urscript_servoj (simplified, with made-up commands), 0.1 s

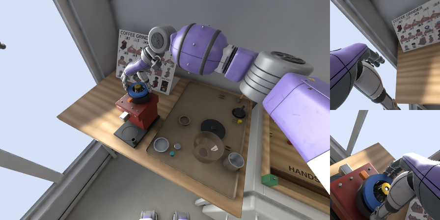R joints 85 10 -81 72 91 -58 -23, 480 122 220, 0 0 -100, 17 98 0, 83, tips 14 -4 125, 24 94 126, 6 94 126, -10 43 56. L joints 81 102 -50 112 93 -70 14, 356 449 418, 9 0 -100, -100 0 -9, 96, tips 15 12 123, 21 -106 124, 4 -106 125, -13 -107 122. Torso joints 542. Base. Head 1 51. Camera 77 2 580, 63 1 -78, 2 -100 0
right: servoj([1.4882, 0.1822, -1.4149, 1.2574, 1.5854, -1.0116, -0.4053])
right: rq_move(34)
right: set_thumb([0.014, -0.004, 0.125])
right: set_index([0.024, 0.094, 0.126])
right: set_middle([0.006, 0.094, 0.126])
right: set_ring([-0.010, 0.043, 0.056])
left: servoj([1.4115, 1.7716, -0.8754, 1.9606, 1.6180, -1.2216, 0.2446])
left: rq_move(0)
left: set_thumb([0.015, 0.012, 0.123])
left: set_index([0.021, -0.106, 0.124])
left: set_middle([0.004, -0.106, 0.125])
left: set_ring([-0.013, -0.107, 0.122])
set_torso([0.542])
set_base([0.000, 0.000, 0.0000])
set_head([0.0229, 0.8920])

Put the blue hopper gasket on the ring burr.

right: servoj([1.5023, 0.1844, -1.4086, 1.2674, 1.5891, -1.0256, -0.3933])
right: rq_move(24)
right: set_thumb([0.014, -0.005, 0.125])
right: set_index([0.024, 0.096, 0.126])
right: set_middle([0.006, 0.097, 0.126])
